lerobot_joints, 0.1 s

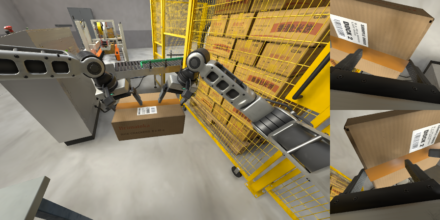R joints 67 29 -48 93 67 -94 48, 536 -98 181, 29 33 -90, -9 94 31, 97. L joints 114 32 -116 92 105 -54 53, 538 97 176, 29 -27 -92, 8 96 -26, 110. Torso joints 332. Base. Head -8 38. Camera 126 -12 458, 78 -11 -62, -14 -99 0
{"right_j1.pos": 66.8, "right_j2.pos": 28.6, "right_j3.pos": -47.8, "right_j4.pos": 93.1, "right_j5.pos": 67.3, "right_j6.pos": -93.9, "right_j7.pos": 48.0, "right_grip.pos": 88, "left_j1.pos": 114.3, "left_j2.pos": 32.3, "left_j3.pos": -116.5, "left_j4.pos": 92.4, "left_j5.pos": 105.2, "left_j6.pos": -54.2, "left_j7.pos": 53.0, "left_grip.pos": 100, "t1.pos": 332.4, "forward.pos": 0.0, "left.pos": 0.0, "turn_left.pos": 0.0, "pan.pos": -8.0, "tilt.pos": 38.0}

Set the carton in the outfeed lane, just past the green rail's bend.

{"right_j1.pos": 66.5, "right_j2.pos": 28.1, "right_j3.pos": -47.4, "right_j4.pos": 93.0, "right_j5.pos": 67.9, "right_j6.pos": -92.7, "right_j7.pos": 47.7, "right_grip.pos": 86, "left_j1.pos": 113.9, "left_j2.pos": 32.2, "left_j3.pos": -115.8, "left_j4.pos": 92.3, "left_j5.pos": 105.7, "left_j6.pos": -53.2, "left_j7.pos": 52.5, "left_grip.pos": 100, "t1.pos": 332.6, "forward.pos": 16.5, "left.pos": 0.0, "turn_left.pos": 0.0, "pan.pos": -8.0, "tilt.pos": 37.9}
